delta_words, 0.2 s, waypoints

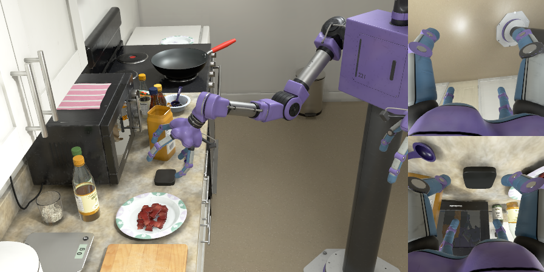R -179 941 1440, -61 79 3, -59 -43 -68, 150, tips 0 -85 179, 85 0 179, 0 85 179, -85 0 179. L 564 747 1066, 0 100 0, -56 0 83, 195, tips 0 110 179, 110 0 179, 0 -110 179, -110 0 179. Camera 1036, -2 51 86, 100 4 0

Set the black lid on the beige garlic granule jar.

R left 25 down 6 near 2 tipaway 0 open 1t500500500i500500500m500500500r500500500 L right 0
